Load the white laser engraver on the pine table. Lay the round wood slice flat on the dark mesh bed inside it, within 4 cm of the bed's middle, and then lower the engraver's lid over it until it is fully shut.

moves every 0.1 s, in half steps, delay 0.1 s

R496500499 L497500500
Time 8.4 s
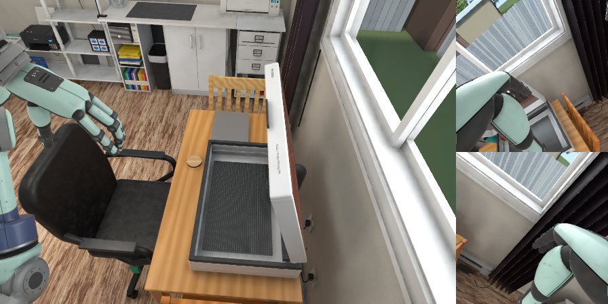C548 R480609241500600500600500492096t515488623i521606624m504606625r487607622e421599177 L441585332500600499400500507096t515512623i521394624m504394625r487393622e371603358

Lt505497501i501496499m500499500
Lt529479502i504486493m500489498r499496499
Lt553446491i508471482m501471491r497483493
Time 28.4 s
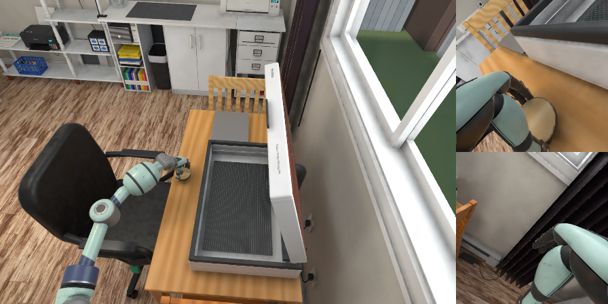C548 R480692241500600500600500492096t515488623i521606624m504606625r487607622e422682178 L450784474500600500460500409075t515496625i521406626m504406626r488411621e384743390

Lt501466496i500521500m500513499
L495498496t501469497i499520500m500512499
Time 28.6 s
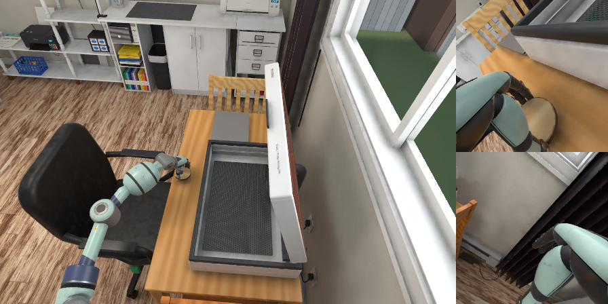C548 R480692241500600500600500492096t515488623i521606624m504606625r487607622e422682178 L450784474500600500460500409075t515496625i521406626m504406626r488411621e384743390

R496494499 L495494496t501471497i499519500
R497484500e514494505 L495486496m500511499e514500501
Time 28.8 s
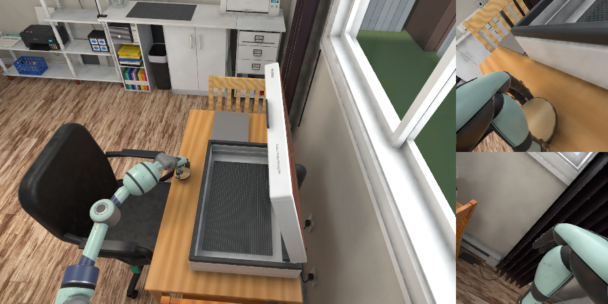C548 R480692241500600500600500492096t515488623i521606624m504606625r487607622e422682178 L450784474500600500460500409075t515496625i521406626m504406626r488411621e384743390

R496472502e514480505 L495476496t501472497i500518500e514486501
R497462500e515470503 L497462498t501473498i500517500m500510499e516470499
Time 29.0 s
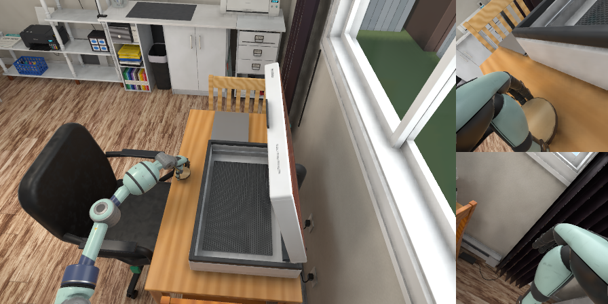C548 R480690241500600500600500492096t515488623i521606624m504606625r487607622e422681178 L450782474500600500460500409075t515497625i521407626m504406626r488411621e384743390

R496456499e514466505 L495456496t501474498i500515500m500509499e517468500
R497446498e513462509 L495448496t501476499i500514501e517466500
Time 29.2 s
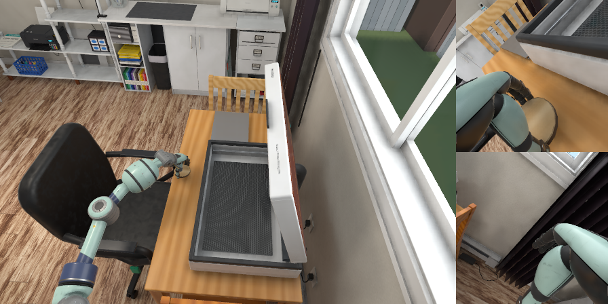C548 R480684241500600500600500492096t515488623i521606624m504606625r487607622e422675178 L450776474500600500460500409076t515497625i521407625m504406625r488411621e384736390

R497444500e512462511 L495446496t501479499i500513501m500508500e518466499
R497448500e512464511 L495450496e520466500
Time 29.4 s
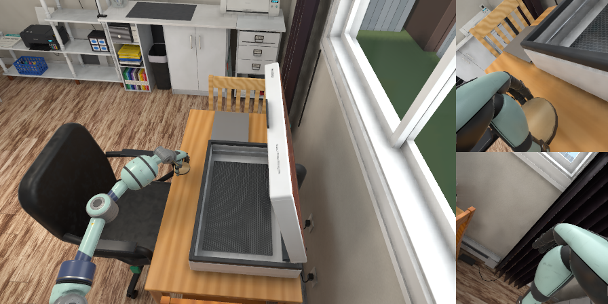C548 R480678241500600500600500492096t515488623i521606624m504606625r487607622e421670178 L450770474500600500460500409076t515497625i521406626m504406625r488411621e384732390

R497458500e513466507 L498458496t500481500i500513501m500508500e517468500
R496460499e514468505 L495462496t500482500i500512501e517470500
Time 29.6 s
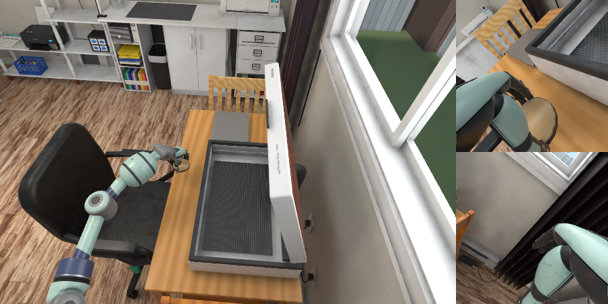C548 R480673241500600500600500492096t515488623i521606624m504606625r487607622e421665179 L450765474500600500460500408076t515497625i521406626m504406625r488411621e384727390

R496458499e515468506 L495460496m500507500e516470499
R497458500e515468506 L495460496e516468499
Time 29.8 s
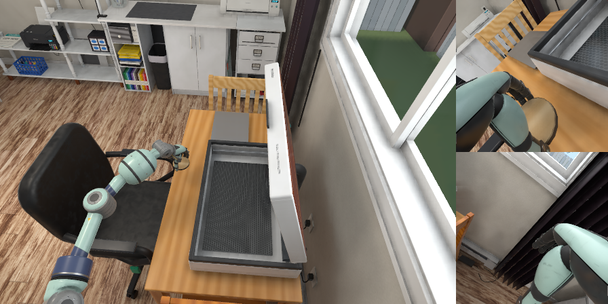C548 R479670241500600500600500492096t515488623i521606624m504606625r487607622e421663179 L450762474500600500460500409076t515498625i521407626m504406625r488411621e384725390

R497458500e515466506 L495458496t501478500i499513501m500508500e517468500
R497456500e515466506 L495458496t501478499m500508499e517468500
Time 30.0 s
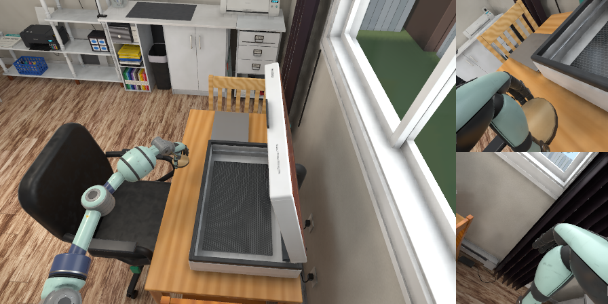C548 R480664241500600500600500492096t515488623i521606624m504606625r487607622e421656179 L450757474500600500460500409076t515497625i521407626m504406625r488411621e384718390

R496454499e515466506 L495456496t501477499e517466500
R496458499e514466505 L495460496t501476499i500515501e516466499
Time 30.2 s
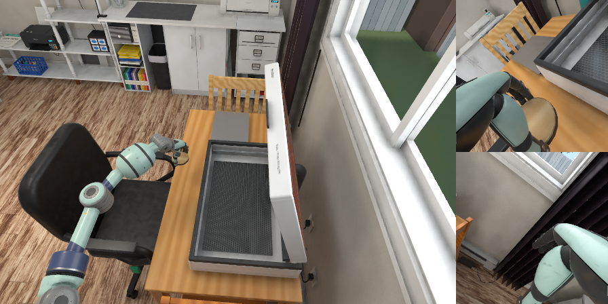C548 R480660241500600500600500492096t515488623i521606624m504606625r487607622e421651179 L450752474500600500460500409076t515497625i521406626m504406625r488411621e384713390

R496460499e514466505 L494460495m500509500e516468499
R497460500e515468506 L494460495e516470499
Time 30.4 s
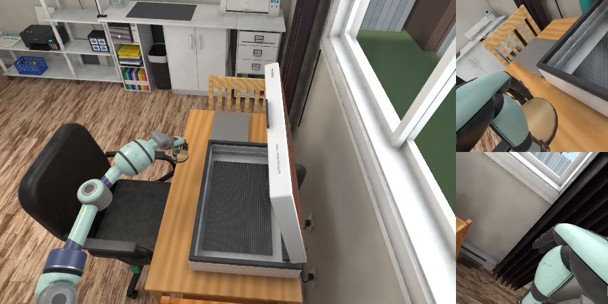C548 R479655241500600500600500492096t515488623i521606624m504606625r487607622e421647178 L450748474500600500460500409076t515497625i521406626m504406625r488411621e384709390

R497456500e514468508 L495456496e517470500
R497458500e515468506 L495460496e518470499
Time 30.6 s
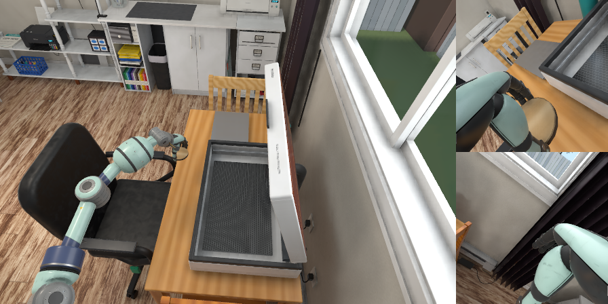C548 R480651241500600500600500492096t515488623i521606624m504606625r487607622e421642178 L450743474500600500460500409076t515497625i521406626m504406625r488411621e384704390

R496456499e515468506 L495460496e517470500
R496458499e515468506 L495458496t501475498e517468500
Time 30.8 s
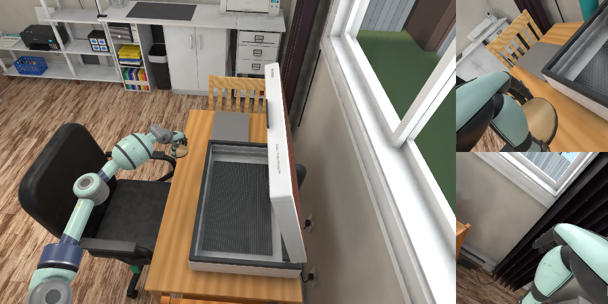C548 R480648241500600500600500492096t515488623i521606624m504606625r487607622e421640178 L450740474500600500460500409076t515497625i521406626m504406625r488411621e384702390

R496458499e515468506 L494460495e517470500
R497462500e516468505 L494464495e517470500
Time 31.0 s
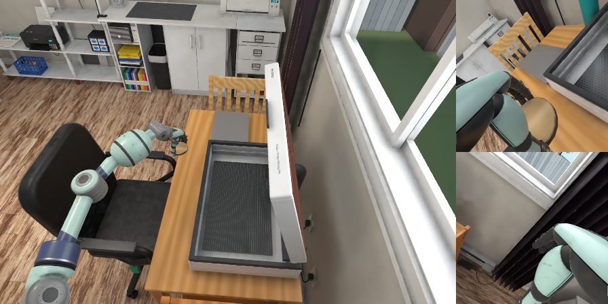C548 R480643241500600500600500492096t515488623i521606624m504606625r487607622e421636178 L450735474500600500460500409076t515497625i521406626m504406625r488411621e384697390

R497468500e517470500 L495468496e517468500
R497478500e516480502 L495478496t501478499e517478500
